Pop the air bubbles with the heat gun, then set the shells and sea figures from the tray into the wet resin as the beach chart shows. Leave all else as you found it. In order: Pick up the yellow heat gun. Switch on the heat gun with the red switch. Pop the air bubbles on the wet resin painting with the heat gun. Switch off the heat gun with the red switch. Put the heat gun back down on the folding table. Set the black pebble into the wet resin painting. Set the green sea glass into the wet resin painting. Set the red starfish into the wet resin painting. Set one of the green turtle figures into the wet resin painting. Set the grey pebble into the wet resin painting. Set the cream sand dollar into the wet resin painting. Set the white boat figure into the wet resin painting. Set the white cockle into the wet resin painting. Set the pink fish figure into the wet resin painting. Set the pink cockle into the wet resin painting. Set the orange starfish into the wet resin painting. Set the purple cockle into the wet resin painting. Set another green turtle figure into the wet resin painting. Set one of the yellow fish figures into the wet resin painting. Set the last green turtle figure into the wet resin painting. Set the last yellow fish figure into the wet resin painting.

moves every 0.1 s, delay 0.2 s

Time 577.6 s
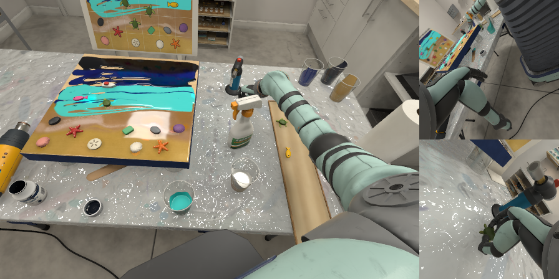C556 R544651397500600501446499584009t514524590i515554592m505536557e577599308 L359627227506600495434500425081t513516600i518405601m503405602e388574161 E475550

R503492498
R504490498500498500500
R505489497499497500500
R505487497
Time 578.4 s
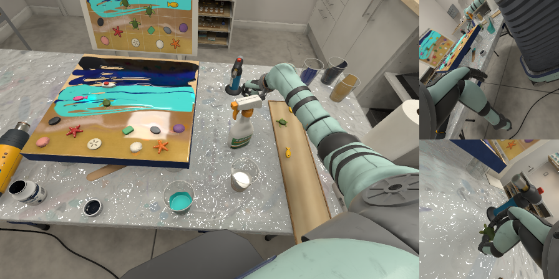C556 R546644395500600500442500581009t514524590i515554592m505536557e581597308 L359627227506600495434500425081t513516600i518405601m503405602e388574161 E475550

R502483499500499500500
R502484498500499500500
R503484498
R503484499500499501500
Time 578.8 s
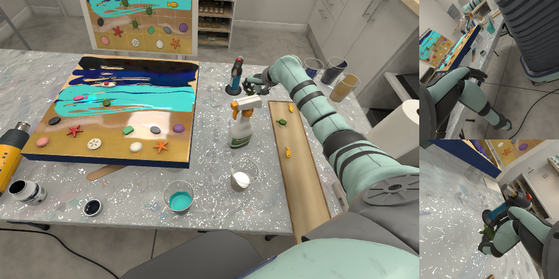C556 R547636395501600501440500580009t514524590i515554592m505536557e584595308 L359627227506600495434500425081t513516600i518405601m503405602e388574161 E475550

R501484499
R501483499
R501483499
R500483499
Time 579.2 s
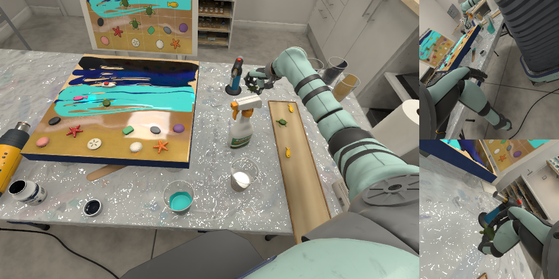C556 R548630394500600501440499580009t514524590i515554592m505536557e586594308 L359627227506600495434500425081t513516600i518405601m503405602e388574161 E475550

R500483500i500497498
R500484500
R498484499
R497483498500501500500
